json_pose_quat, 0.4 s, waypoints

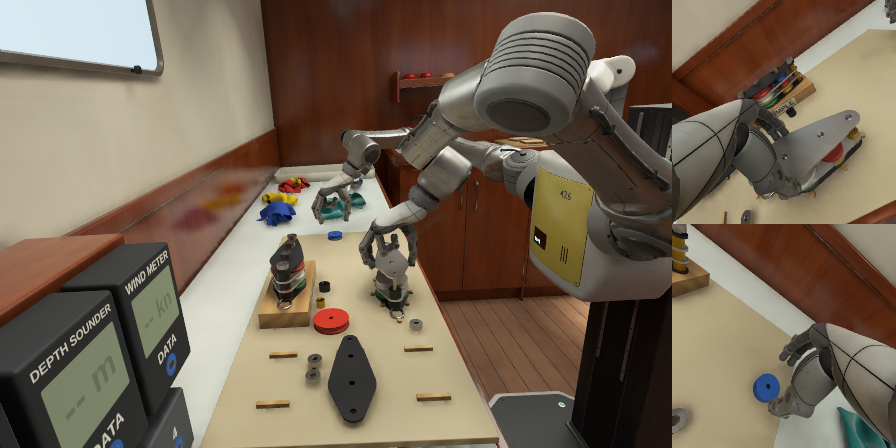R 634 -339 899, 0 1 -100, 100 0 0, 61, tips 12 12 134, 25 90 136, 7 90 135, -11 43 72. L 502 37 915, 2 -6 -100, -100 1 -2, 69, tips 11 -5 134, 26 -89 135, 7 -91 135, -12 -47 60. Base. Camera 593 818 1269, 3 -95 -32, -100 -1 -6
{"right": {"position": [0.634, -0.339, 0.899], "rotation": [0.002, -0.707, -0.708, -0.003], "gripper": 0.061, "thumb": [0.012, 0.012, 0.134], "index": [0.025, 0.090, 0.136], "middle": [0.007, 0.090, 0.135], "ring": [-0.011, 0.043, 0.072]}, "left": {"position": [0.502, 0.037, 0.915], "rotation": [0.014, 0.704, -0.709, 0.028], "gripper": 0.069, "thumb": [0.011, -0.005, 0.134], "index": [0.026, -0.089, 0.135], "middle": [0.007, -0.091, 0.135], "ring": [-0.012, -0.047, 0.060]}, "base": [0.000, 0.000, 0.000]}

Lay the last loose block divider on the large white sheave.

{"right": {"position": [0.634, -0.339, 0.900], "thumb": [0.013, 0.012, 0.134]}, "left": {"position": [0.502, 0.037, 0.887], "gripper": 0.054, "thumb": [0.009, -0.036, 0.131], "index": [0.025, -0.074, 0.134], "middle": [0.006, -0.076, 0.133], "ring": [-0.011, -0.046, 0.060]}}
